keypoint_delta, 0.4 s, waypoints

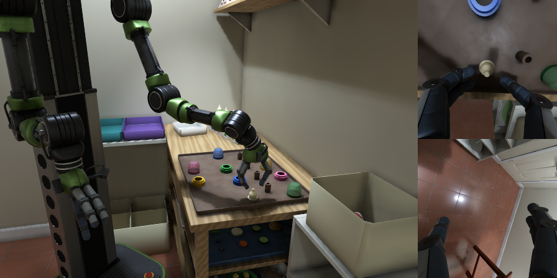R -268 402 553, 46 73 -50, 50 -68 -54, 126, tips 0 -75 146, 12 74 147, -12 74 147. L 164 482 923, 0 100 0, 98 0 17, 42, tips 0 30 145, 12 -29 147, -12 -29 147. Base. Camera 1350, 0 32 95, 100 0 0

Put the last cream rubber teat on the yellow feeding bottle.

R500500500500500500500500500i500500500m500500500 L501541500505501500496501500t500500500i500499500m500499500 B500500500
